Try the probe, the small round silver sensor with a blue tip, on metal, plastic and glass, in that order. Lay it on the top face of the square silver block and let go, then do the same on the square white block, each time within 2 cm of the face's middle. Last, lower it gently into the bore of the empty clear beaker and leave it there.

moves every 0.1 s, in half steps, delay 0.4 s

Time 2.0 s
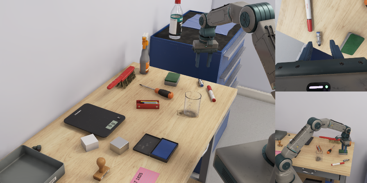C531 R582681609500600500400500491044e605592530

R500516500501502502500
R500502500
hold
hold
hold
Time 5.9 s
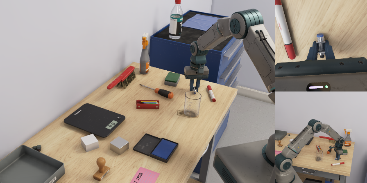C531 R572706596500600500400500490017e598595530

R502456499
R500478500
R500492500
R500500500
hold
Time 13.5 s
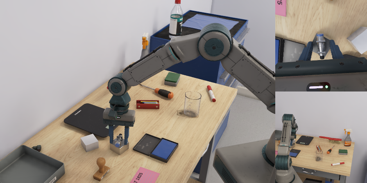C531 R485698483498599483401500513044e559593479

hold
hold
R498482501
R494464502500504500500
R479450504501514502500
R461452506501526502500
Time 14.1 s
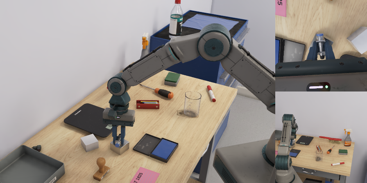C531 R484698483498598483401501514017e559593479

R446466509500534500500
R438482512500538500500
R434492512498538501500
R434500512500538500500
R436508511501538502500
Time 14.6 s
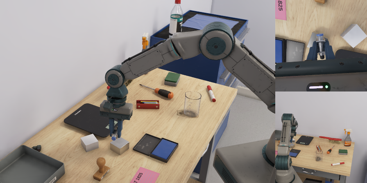C531 R479688484496599484403500526017e558593477

R440514511501534502500
R457524507501524502500
R473530506501514502500
R487522502
R496506501498502501500
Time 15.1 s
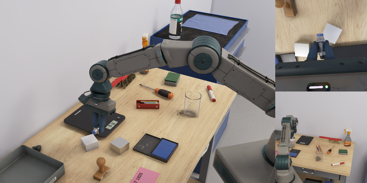C531 R462688487491599486418500557017e549607476

hold
hold
hold
hold
R497512495
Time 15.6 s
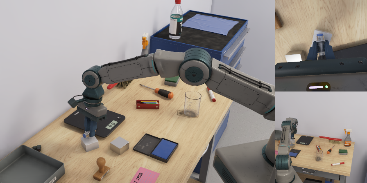C531 R457692488489598486423500564017e546613476

R491524489
R491528489
R497522495
R500510500
hold
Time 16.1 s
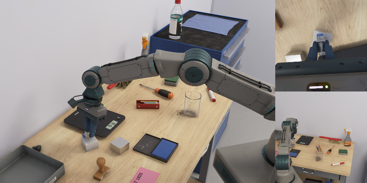C531 R456695487489598486423500564017e545615476

R500502500
hold
R500502500500500500527
hold
R500498500
R504490502495500503500
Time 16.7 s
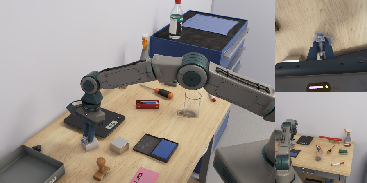C531 R455697486489598486423500564017e545617476

R507482507491500508500
R509478511481500515500
R508480509473500520500
R508484512470500524500
R509486511472500526500
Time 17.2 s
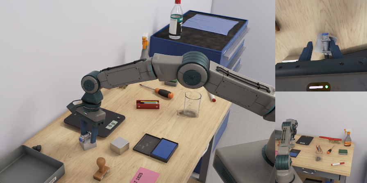C531 R456696487486598484423500564044e546614477

R510488512469500525500
R512490514469500525500
R513496516469500525500
R512496514469498525500
R512500514469498525500
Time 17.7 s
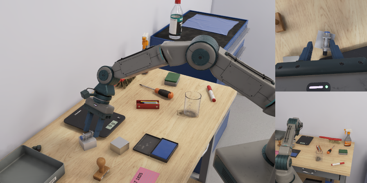C531 R458692489467586461423500564044e555605492

R512502514469500525500
R512502514469500525500
R512502514469500523500e526546565
R513504516476500518500e520540549
R512504514483500514500
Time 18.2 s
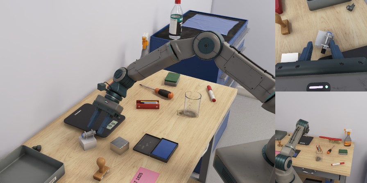C531 R461692493450563440423500564044e564609512

R508502509491500508500
hold
hold
hold
R500500500500506500500
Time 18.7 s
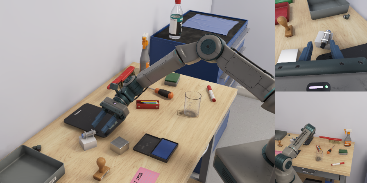C531 R464693497442542430423500564044e569618524

R501502502500514500500
R503502501500524500500
R502502503500532500500
R502504503500536500500
R503504505500536500500
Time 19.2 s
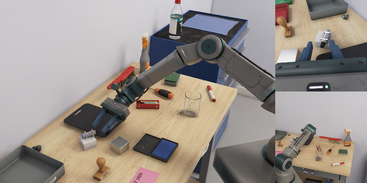C531 R464693497439542433426500567044e570617524

R504504502500528500500
R504502502500518500500
R503500501499510498500
hold
hold
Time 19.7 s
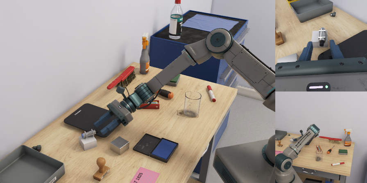C531 R464694498422542453448500586044e580616532

hold
R493504497
R488506496501500502500
R486508493
R488506493
R492504496
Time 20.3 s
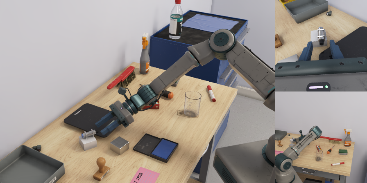C531 R465694498421543457452500588044e581618534

hold
hold
R503498501500500500460
R502498499500500500460
R500500500500500500461
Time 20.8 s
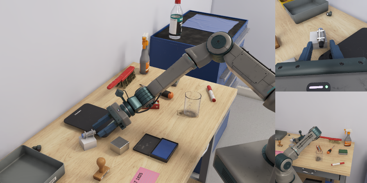C531 R461696496420542457452500588044e579620533

hold
hold
hold
R501484502
R501466502
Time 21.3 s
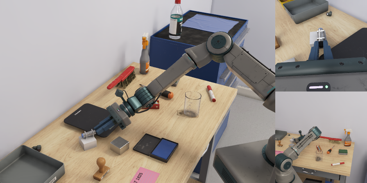C531 R462695496420542457452500588011e579620533

R506444501501500497500
R512434504502500496500
R515440509504500495500
R517458508503498493500
R509480503
R503494501502500499500
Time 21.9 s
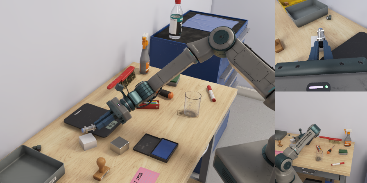C531 R463686497421544457452500588011e581610529

hold
hold
R513484506501500497500
R529470515503500491500
R554458527510500482500
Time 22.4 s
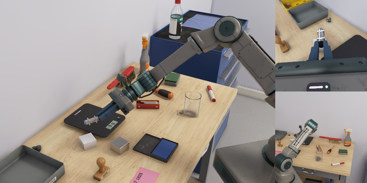C531 R465680498422547458452499588011e582602525

R573456538516500473500
R588464547519500466500
R595472550520498465500
R595480550520498465500
R593482551520500465500
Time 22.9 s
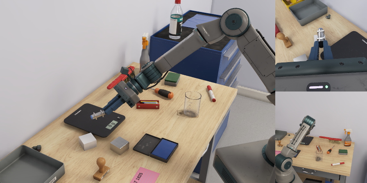C531 R475673503428558461452500588011e587587514

R592484549519500464500
R591484548519500464500
R590486549519498464500
R590486549520498465500
R588486547520500465500
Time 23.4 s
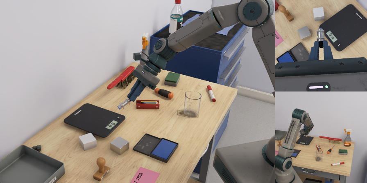C531 R499667516450582473452500588011e593572497

R587488545520500465500
R586490547519500464500
R586490547519498464500
R586490547520498465500
R586492544520498465500
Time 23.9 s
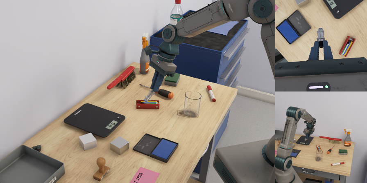C531 R522663528478597488452500588011e598566488

R585496545519500464500
R586498547520500465500
R592502549518498469500
R594506548515498476500
R574514540509500485500
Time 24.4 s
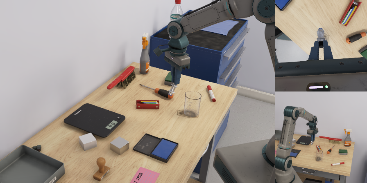C531 R544661539509599505451500587011e599565484

R545520525
R521516510
hold
hold
hold
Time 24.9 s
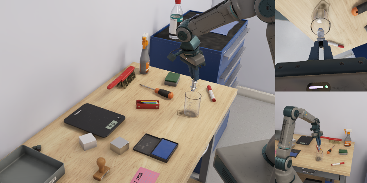C531 R564664549526595515451500587011e600564485

R498516501
R498534501
R498552501
R500562500
R500568500
R500568500
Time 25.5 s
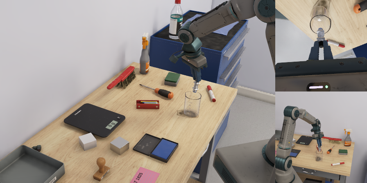C531 R565667550526595515451500587011e599565486

R500564500
R502558499500500500500
R501542497
R499526498
R500514500
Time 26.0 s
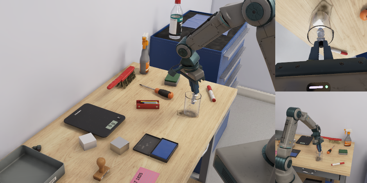C531 R565683550527595515451500587011e591570491

R500512500
R500508500
hold
R500502500
hold
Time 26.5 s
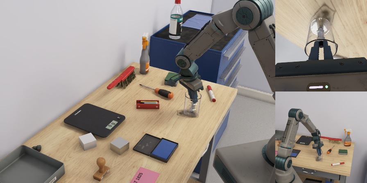C531 R565692550527595515451500587011e588573494

R500502500500500500515
R500502500500500500506
R500498500
R500484500
R500464500
R502434496
R506410491500500500514
R512396485
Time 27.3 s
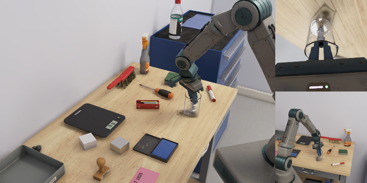C531 R565692550527595515451500587012e588573493

R516396480500500500513
R517416482
R515440486
R507470493499500498500
hold
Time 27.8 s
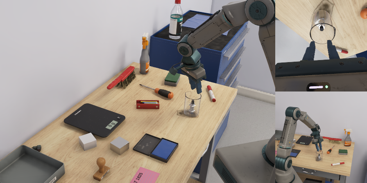C531 R566672548527595515451500587043e600564484

hold
hold
R502500499
hold
hold
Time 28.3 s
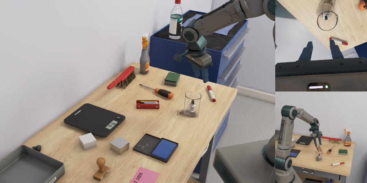C531 R568661545527595515451500587044e605562481

hold
hold
hold
hold
hold
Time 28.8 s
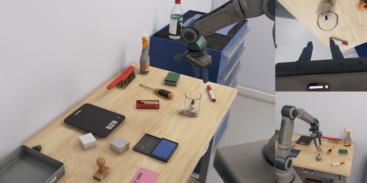C531 R568661545527595515451500587044e605562481

hold
hold
hold
hold
hold
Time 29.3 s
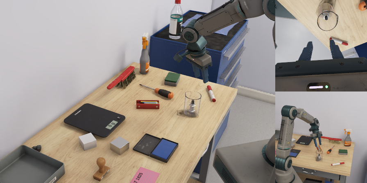C531 R568661545527595515451500587044e605562481

done
